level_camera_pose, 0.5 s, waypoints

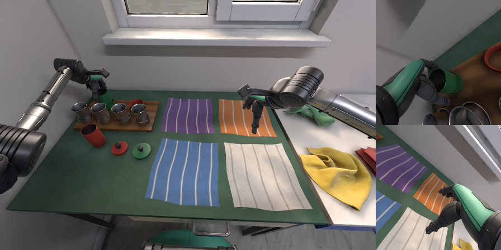R 216 367 357, 0 100 0, 4 0 100, 96, tips 15 -12 123, 21 106 124, 4 106 125, -13 107 122, -28 104 102. L -429 436 580, -14 99 -2, 10 -1 -99, 89, tips 15 5 124, 24 -98 126, 6 -99 125, -10 -40 66, -21 -39 60. Base. Camera 1310, 0 75 66, 100 0 0
R554592339500600500504500600096t500500500i500500500m500500500r500500500l500500500 L393609395486599498510499401089t500500500i500500500m500500500r500500500l500500500 B500500500

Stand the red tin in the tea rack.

L394598395
